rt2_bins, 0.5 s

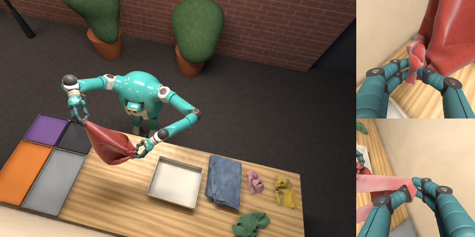R 551 -81 1542, 76 51 -40, 61 -36 70, 0, tips 0 -5 145, 12 0 147, -12 2 147. L 558 165 1221, 55 -67 -50, -82 -55 -15, 4, tips 0 7 143, 12 -15 146, -12 -12 146. Base. Camera 925 463 2483, -48 -5 -87, -21 98 5

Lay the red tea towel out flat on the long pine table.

0 128 128 128 128 128 128 255 128 128 128 128 128 128 128 128 128 128 128 128 128 128 128 85 128 179 138 128 85 135 128 84 135 128 128 128
